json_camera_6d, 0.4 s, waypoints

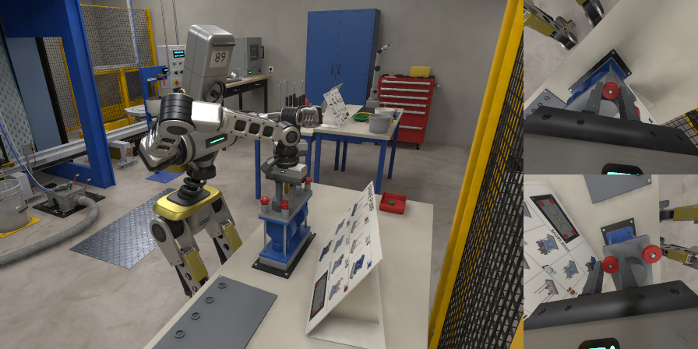R 70 82 972, 1 92 39, -87 -18 46, 27. L 99 0 1165, 1 92 39, 98 -8 16, 28. Base. Camera 696, -1 -92 -39
{"right": {"position": [0.070, 0.082, 0.972], "rotation": [-0.493, 0.342, -0.800, -0.870, -0.179, 0.459], "gripper": 0.027}, "left": {"position": [0.099, 0.000, 1.165], "rotation": [-0.182, -0.378, 0.908, 0.983, -0.079, 0.164], "gripper": 0.028}, "base": [0.000, 0.000, 0.000]}

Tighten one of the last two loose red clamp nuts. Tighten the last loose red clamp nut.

{"right": {"position": [0.070, 0.081, 0.971], "rotation": [-0.118, 0.386, -0.915, -0.993, -0.033, 0.114], "gripper": 0.037}, "left": {"position": [0.100, 0.000, 1.164], "rotation": [-0.551, -0.317, 0.772, 0.834, -0.221, 0.505], "gripper": 0.043}, "base": [0.000, 0.000, 0.000]}
